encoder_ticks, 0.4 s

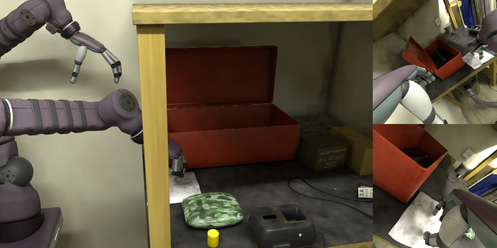R joints -35 8 -2 109 -50 50 58, 563 -73 29, 1 -1 -100, 100 -3 1, 25, tips 15 13 139, 15 70 140, 7 35 80, -9 32 70, -22 32 62. L joints -1 -20 33 91 -24 84 26, 365 197 254, 0 0 -100, -100 0 0, 114, tips 15 24 137, 21 -109 141, 4 -109 141, -13 -110 136, -28 -111 118. Torso joints 365. Camera 503 -799 493, 15 91 -38, 99 -16 0
1646,2144,2029,3292,1485,2613,2706,25,15,13,139,15,70,140,7,35,80,-9,32,70,-22,32,62,2035,1821,2425,3078,1774,3002,2342,114,15,24,137,21,-109,141,4,-109,141,-13,-110,136,-28,-111,118,365

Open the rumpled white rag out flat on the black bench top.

1653,2149,2022,3314,1475,2579,2712,25,15,13,139,15,70,140,7,36,80,-9,32,71,-22,32,63,2035,1822,2425,3078,1774,3002,2342,114,15,24,137,21,-109,141,4,-109,141,-13,-110,136,-28,-111,118,365
